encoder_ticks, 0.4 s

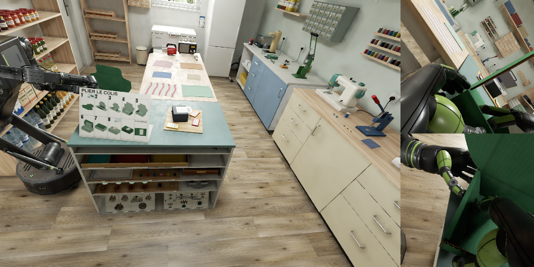R joints 92 17 -117 66 136 -50 -36, 513 -16 898, -32 -5 -95, 32 94 -15, 96, tips 13 14 124, 18 115 120, 4 143 112, -16 136 106, -36 119 90. L joints -3 7 -14 98 -46 2 146, 527 89 916, 59 -80 10, -80 -60 1, 67, tips 16 -5 125, 21 -86 125, 4 -88 125, -12 -93 122, -27 -88 110. Torso joints 443. Base. Camera 1001 -1381 1701, 21 75 -63, 98 -17 12
3100,2236,717,2797,3593,1476,1641,96,13,14,124,18,115,120,4,143,112,-16,136,106,-36,119,90,2013,2128,1889,3166,1527,2068,3706,67,16,-5,125,21,-86,125,4,-88,125,-12,-93,122,-27,-88,110,443,0,0,2048

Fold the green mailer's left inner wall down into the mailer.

3089,2231,723,2786,3601,1453,1628,96,13,14,125,21,113,121,4,143,112,-16,135,107,-36,119,90,2016,2127,1888,3164,1527,2065,3706,64,16,-8,125,21,-86,125,4,-87,125,-12,-93,122,-28,-91,108,443,0,0,2048
